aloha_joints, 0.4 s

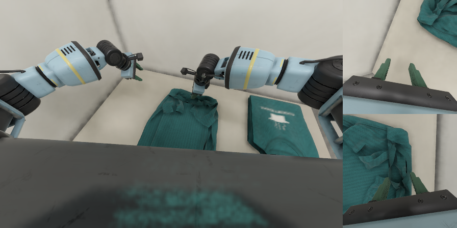R joints 107 22 -106 83 -103 61 -17, 588 -90 904, 29 9 -95, 95 -12 28, 55. L joints 94 41 -82 83 71 -55 -50, 656 214 951, 49 -26 -83, -86 0 -50, 50. Torso joints 468. Base. Camera 142 5 1372, 53 4 -85, 7 -100 0
[1.645, 0.714, -1.428, 1.441, 1.238, -0.956, -0.871, 0.45, 1.869, 0.389, -1.854, 1.456, -1.805, 1.067, -0.301, 0.50, 0.468, 0.000, 0.000, 0.000]

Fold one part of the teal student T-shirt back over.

[1.645, 0.714, -1.428, 1.441, 1.238, -0.957, -0.870, 0.45, 1.782, 0.351, -1.855, 1.384, -1.778, 1.040, -0.305, 0.50, 0.468, 0.000, 0.000, 0.000]
